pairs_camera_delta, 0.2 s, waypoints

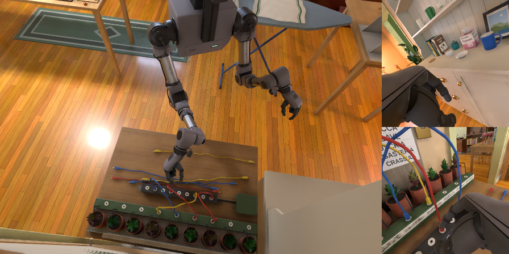R -66 253 1063, 27 88 38, -94 32 -8, 11, tips 15 28 125, 22 64 126, 5 44 74, -11 40 66, -27 38 59. L 510 -60 1173, 4 69 72, -73 -48 50, 11, tips 15 -28 124, 22 -65 126, 5 -43 74, -11 -40 66, -27 -38 59. Base. Camera 1158, 3 -48 -87

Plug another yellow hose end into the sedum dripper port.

R: position x=-1 y=+1 z=-1 grip=+1 thumb thumb_x=+0 thumb_y=+0 thumb_z=+0 index index_x=+0 index_y=+0 index_z=-1 middle middle_x=+0 middle_y=+0 middle_z=+0 ring ring_x=+0 ring_y=+0 ring_z=+0 little little_x=+0 little_y=+0 little_z=+0 | L: position x=-1 y=+1 z=+0 rotation rx=-0.1 ry=+0.0 rz=+0.0 grip=+1 thumb thumb_x=+0 thumb_y=+0 thumb_z=+0 index index_x=+0 index_y=+0 index_z=+0 middle middle_x=+0 middle_y=+0 middle_z=+0 ring ring_x=+0 ring_y=+0 ring_z=+0 little little_x=+0 little_y=+0 little_z=-1 | base forward=-9 left=-56 turn_left=-0.9
